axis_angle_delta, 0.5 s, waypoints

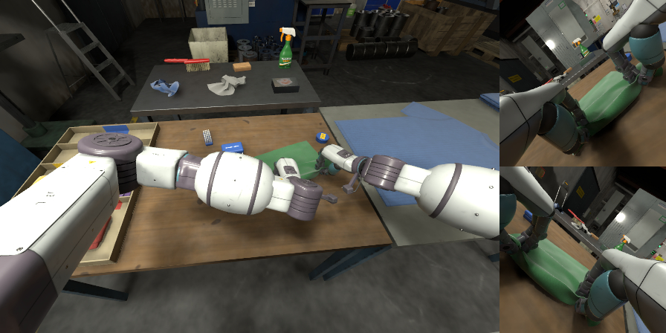R 649 -336 828, 33 5 -94, 89 32 33, 1, tips 22 42 154, 30 63 155, 6 63 154. L 602 -167 828, 31 6 -95, -95 2 -31, 2, tips 24 -51 150, 30 -73 154, 6 -73 154. Base. Head -6 50. Camera 204 -7 1407, 63 -6 -77, -10 -100 0

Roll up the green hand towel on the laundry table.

right position: 0.3 -0.1 0.5; rotation: -0.18 0.98 -0.11 4.1; gripper: 0.0; thumb: 0.3 3.1 -1.2; index: -0.1 -2.1 -0.9; middle: 0.0 -0.7 -0.4
left position: 0.3 0.1 0.6; rotation: -0.20 0.98 0.00 4.1; gripper: 0.0; thumb: 0.1 -1.7 -0.7; index: -0.1 1.7 -0.7; middle: 0.1 0.7 -0.3
base: 0.0 0.0 0.0
